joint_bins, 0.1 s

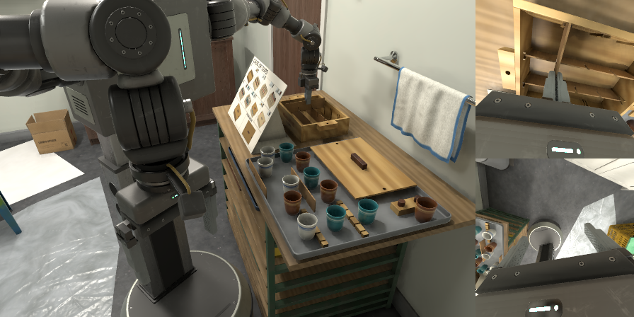R joints 113 34 -107 97 -84 18 151, 544 -275 358, 0 0 -100, 0 -100 0, 110. L joints 94 113 -133 68 -53 12 -72, 37 795 88, 0 0 -100, 85 -52 0, 2. Torso joints 810. Base. Camera 863 -449 718, -62 58 -53, 71 70 -7

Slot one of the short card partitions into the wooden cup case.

128 128 128 128 128 128 128 255 130 127 125 127 130 128 128 0 128 128 128 128
